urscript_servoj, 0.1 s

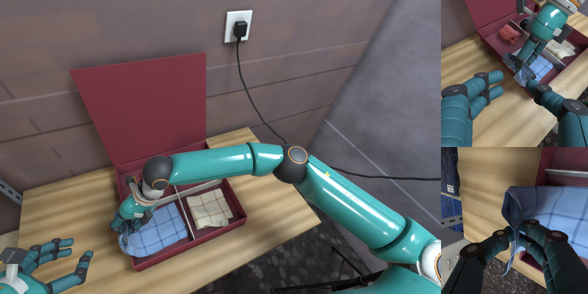R joints 132 16 -81 60 106 -59 155, 538 261 852, 5 51 -86, 11 -86 -51, 0, tips 0 -5 147, 12 5 148, -12 5 148. L joints 108 127 -72 117 141 -49 48, 484 345 960, 50 -55 -67, -74 -67 0, 30, tips 0 24 146, 12 -23 147, -12 -23 147. Torso joints 308. Base. Camera 252 191 1447, 53 -39 -75, -51 -85 8
servoj([2.2954, 0.2784, -1.4051, 1.0536, 1.8485, -1.0243, 2.7106]) # right
rq_move(255) # right
set_thumb([0.000, -0.005, 0.147]) # right
set_index([0.012, 0.005, 0.148]) # right
set_middle([-0.012, 0.005, 0.148]) # right
servoj([1.8771, 2.2099, -1.2496, 2.0409, 2.4529, -0.8498, 0.8379]) # left
rq_move(195) # left
set_thumb([0.000, 0.024, 0.146]) # left
set_index([0.012, -0.023, 0.147]) # left
set_middle([-0.012, -0.023, 0.147]) # left
set_torso([0.308])
set_base([0.000, 0.000, 0.0000])

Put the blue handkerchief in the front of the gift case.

servoj([2.2560, 0.3419, -1.3972, 1.1477, 1.8213, -0.9633, 2.6836]) # right
set_thumb([0.000, 0.011, 0.138]) # right
set_index([0.012, -0.008, 0.141]) # right
set_middle([-0.012, -0.008, 0.141]) # right
servoj([1.8772, 2.2097, -1.2491, 2.0410, 2.4522, -0.8499, 0.8389]) # left
rq_move(194) # left
set_thumb([0.000, 0.023, 0.146]) # left
set_index([0.012, -0.022, 0.147]) # left
set_base([0.000, 0.000, 0.0001])
